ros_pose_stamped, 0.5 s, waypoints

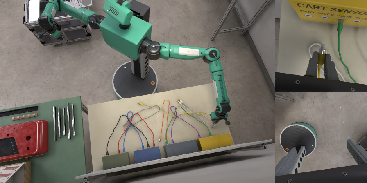R 347 -433 375, 0 0 -100, 0 -100 0, 110. L 200 903 113, 24 19 -95, 62 -78 0, 14. Base. Camera 729 568 1546, -28 -21 -94, -53 84 -3
right_pose: {position: {x: 0.3469, y: -0.4328, z: 0.3752}, orientation: {x: -1.000, y: 0.000, z: 0.000, w: 0.001}}
right_gripper: {position: 0.1100}
left_pose: {position: {x: 0.2005, y: 0.9025, z: 0.1133}, orientation: {x: -0.933, y: -0.325, z: -0.145, w: 0.049}}
left_gripper: {position: 0.0139}
base: {forward: 0.0000, left: 0.0000, turn_left: 0.000}

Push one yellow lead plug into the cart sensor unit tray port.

right_pose: {position: {x: 0.3472, y: -0.4323, z: 0.3752}, orientation: {x: -1.000, y: 0.000, z: 0.000, w: 0.001}}
left_pose: {position: {x: 0.2080, y: 0.9654, z: 0.0735}, orientation: {x: -0.921, y: -0.357, z: -0.143, w: 0.055}}
left_gripper: {position: 0.0000}
base: {forward: 0.0000, left: -0.0003, turn_left: -0.001}
